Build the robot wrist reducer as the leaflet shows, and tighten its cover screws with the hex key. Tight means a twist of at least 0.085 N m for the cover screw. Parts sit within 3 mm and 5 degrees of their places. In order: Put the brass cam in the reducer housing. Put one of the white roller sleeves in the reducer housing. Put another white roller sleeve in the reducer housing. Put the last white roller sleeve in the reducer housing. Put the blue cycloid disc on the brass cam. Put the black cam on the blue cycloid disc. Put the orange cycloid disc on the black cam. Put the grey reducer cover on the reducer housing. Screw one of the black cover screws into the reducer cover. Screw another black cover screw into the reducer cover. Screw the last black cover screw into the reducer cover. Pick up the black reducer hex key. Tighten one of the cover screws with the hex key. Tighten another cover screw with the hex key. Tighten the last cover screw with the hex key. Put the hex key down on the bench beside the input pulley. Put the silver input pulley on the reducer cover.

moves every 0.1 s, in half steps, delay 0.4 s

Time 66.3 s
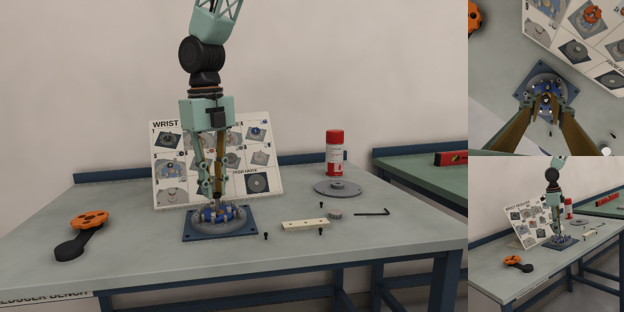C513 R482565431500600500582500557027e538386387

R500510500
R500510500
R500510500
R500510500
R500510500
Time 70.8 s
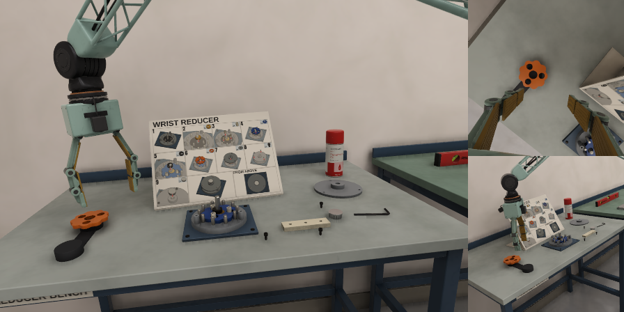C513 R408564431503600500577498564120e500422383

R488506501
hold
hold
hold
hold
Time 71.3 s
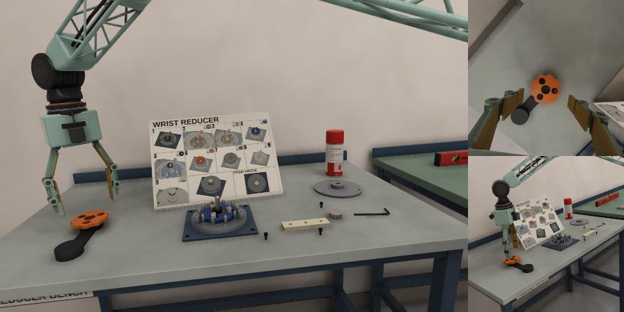C513 R395569431502600500577499564120e491437383

hold
hold
R496508504500500500492
R493518510
R491534512
R493540510
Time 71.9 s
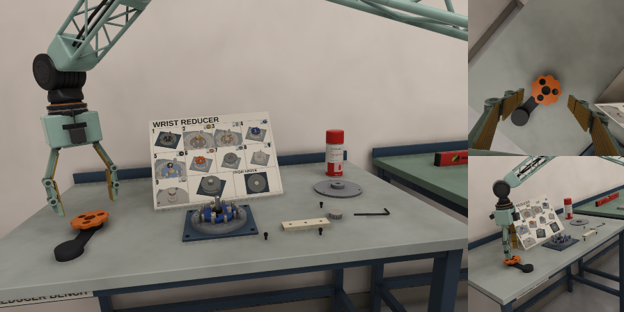C513 R395569431500600500577500564120e492437383

R496534506
R498522502
hold
R500502500
hold
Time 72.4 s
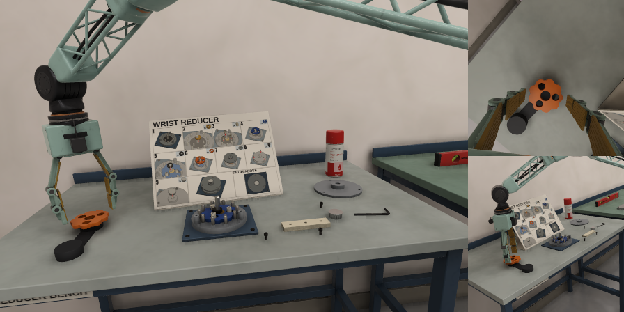C513 R393576433501600500577499564112e490443385

R500500500500500500460
R500500500500500500460
R500500500500500500460
R500500500500500500460
R500500500500500500460
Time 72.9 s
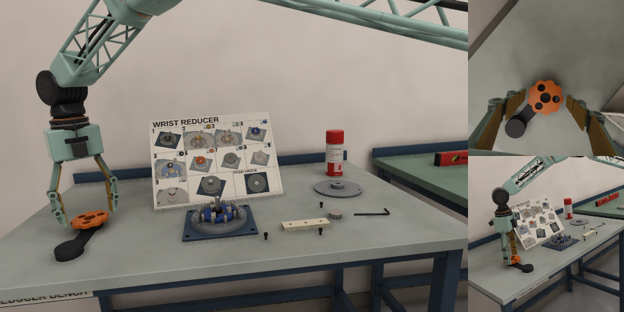C513 R393578433500600500577500564112e489444385

R500500500500500500490
R500500500500500500490
R500500500500500500490
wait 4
R500488500
R504476500
R520456499500506500500
R540442498500512500500
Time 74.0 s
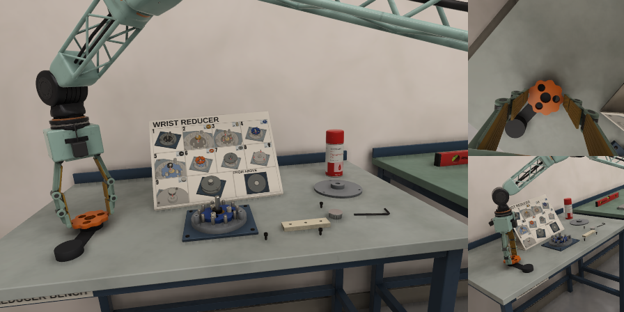C513 R393578433500600500577500564096e489444385

R568440498498518500500
R590446497498520500500
R604456496498520498500
R609462492498520496500
R611470494498518494500
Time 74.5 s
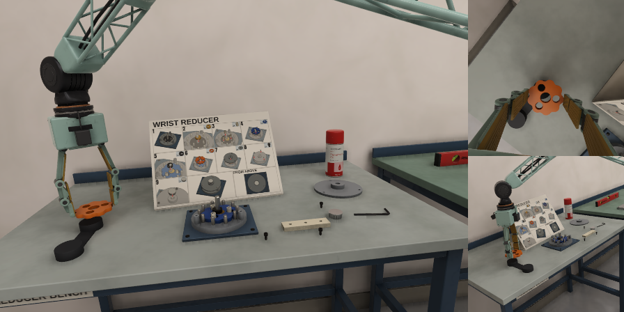C513 R399569433499600501580500559096e493435384

R611474494496518494500
R613478495496518494500
R612482497496518494500
R613486495498518494500
R613490495498518494500
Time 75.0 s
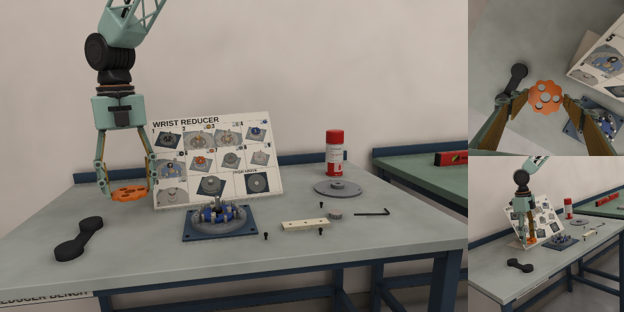C513 R428559432498600501590502543096e511408383

R613494495498518494500
R610496496498518494500
R600502496496518496500
R586508497496518496500
R564518498498516494500
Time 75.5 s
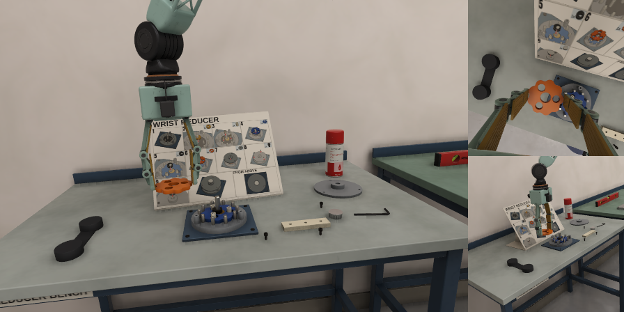C513 R458556430498600501596502527096e529391382

R542522498500512494500
R520522499500506496500
R506518500
hold
R498502500
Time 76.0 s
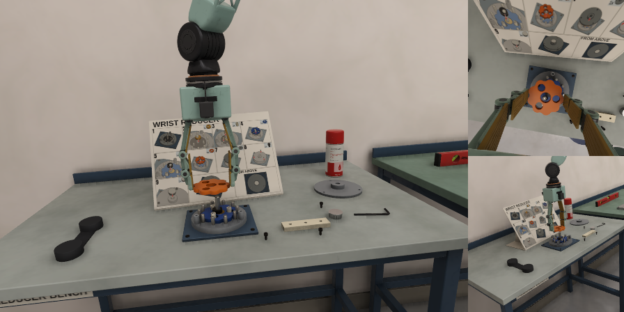C513 R482559430499600500599501511096e541382383

hold
hold
hold
hold
hold
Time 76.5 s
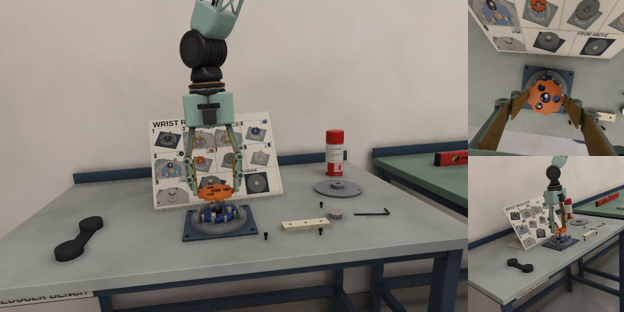C513 R483562430500600500600500509096e540384385

R500498500
R500502500500502500500
R500504500
R500504498
R500504498
R500504500
R500504502
R500506500
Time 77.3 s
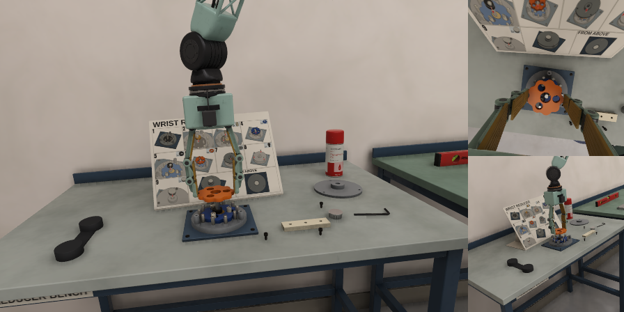C513 R483563430500600500600500508096e539385385

R500508500
R500508500
R500506500
R500508500
R500508500
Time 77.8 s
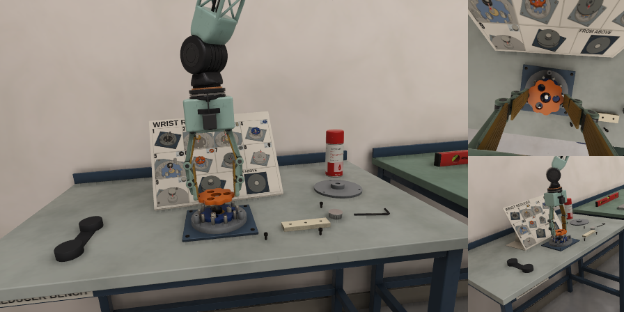C513 R483565430500600500600500508096e538386386

R500508500
R500508498
R500508500
R500506500
R500506500
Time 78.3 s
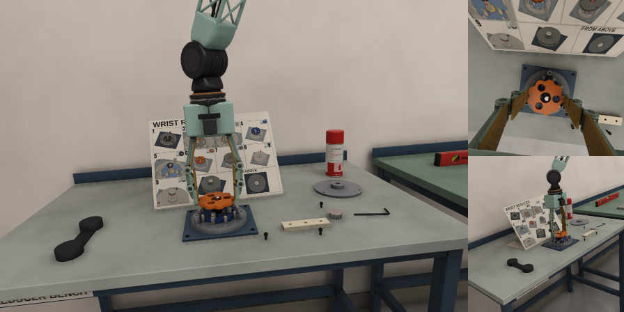C513 R483568430500600500600500509096e537387387

R500508500
R500508500
R500508500
R502506500
R502508500500500500510
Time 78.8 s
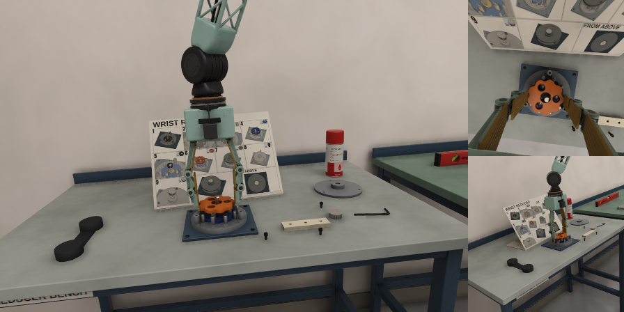C513 R483571430500600500600500509096e536389388

R500504498500500500509
hold
hold
hold
hold
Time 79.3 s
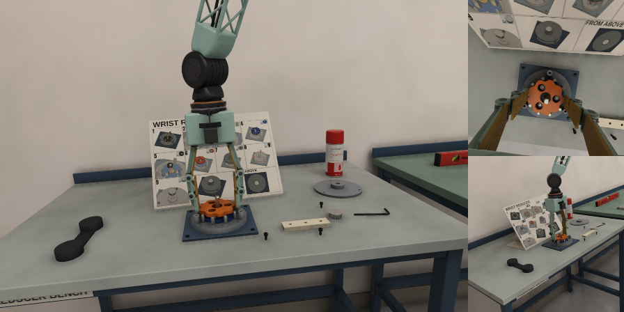C513 R483573430500600500600500509096e534390389

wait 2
R500488500
R500474500
R500458500
R500452502
R502458502504500502500
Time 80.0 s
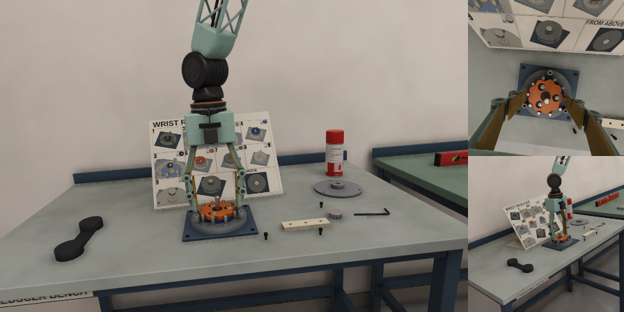C513 R483573429500600500600500508105e534390389

R508468502508502504465
R522472507512506497500
R537472516515510487500
R557476525517514481500
R576484533521518477500
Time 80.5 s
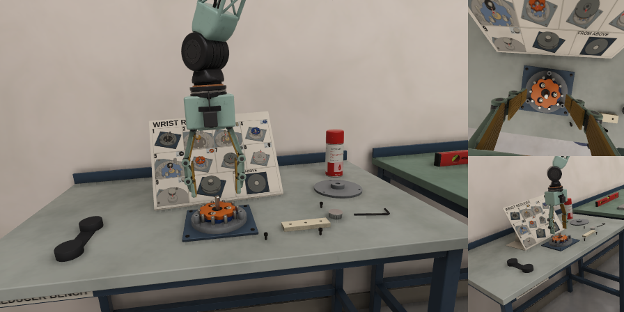C513 R483562430499600502600501508105e540384385

R586490537523520475500
R588494537528520474500
R592500539530518474500
R594502540530516474500
R594504540531514476500
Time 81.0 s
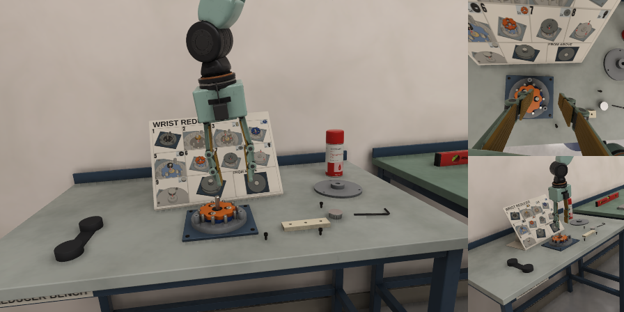C513 R498557436511598516599489496070e544379380

R594508540533514478500
R594510540533512480500
R594512542533510482500
R594514538533508484500
R592516537533506488500
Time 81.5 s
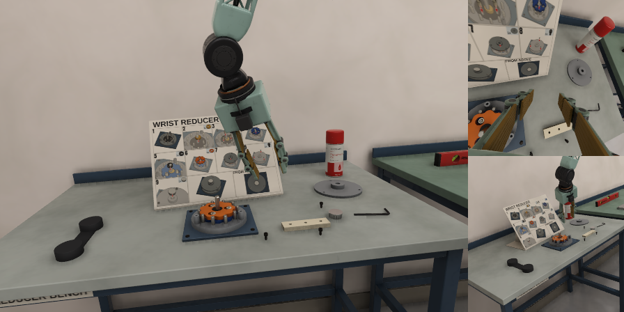C513 R523557446533588535594475476070e542380380

R590518537533504492500
R590520537530502496500
R586524535528502502500
R582526533526502506500
R572524528523502511500
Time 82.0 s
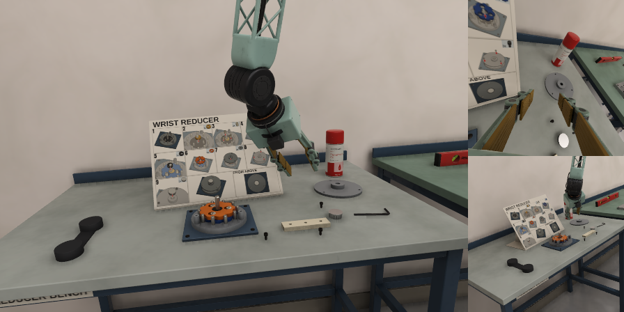C513 R548561457545571554588474461070e538387388

R563524526519502513500
R551522521515502513500
R539520516509502513500
R529514512506504508500
R524508507
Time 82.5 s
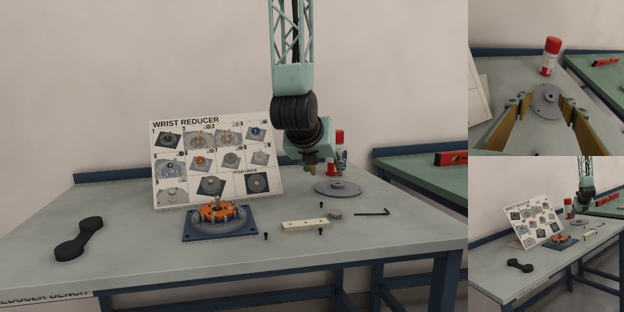C513 R569567466541561568589490455070e538397403

hold
hold
hold
hold
hold
